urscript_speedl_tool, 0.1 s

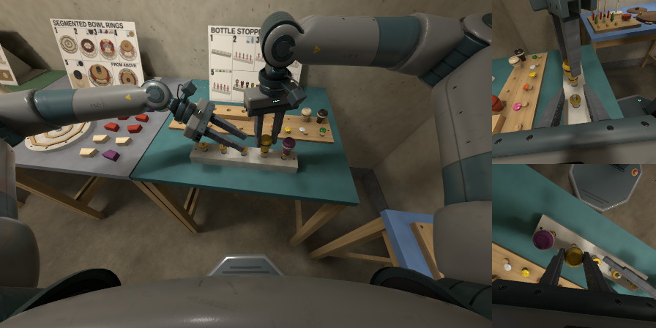R 62 365 360, 0 100 0, -97 0 -26, 40. L -13 378 370, 84 53 -11, -13 0 -99, 42. Base. Camera 470, 0 80 60, 100 0 0

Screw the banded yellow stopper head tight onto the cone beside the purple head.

speedl(in_tool([-0.003, 0.002, 0.001, 0.00, 0.00, 2.15]), a=5) # right
rq_move(195) # right
speedl(in_tool([0.000, 0.000, 0.000, 0.00, 0.00, 0.00]), a=5) # left
rq_move(171) # left
set_base([0.000, 0.000, 0.00])
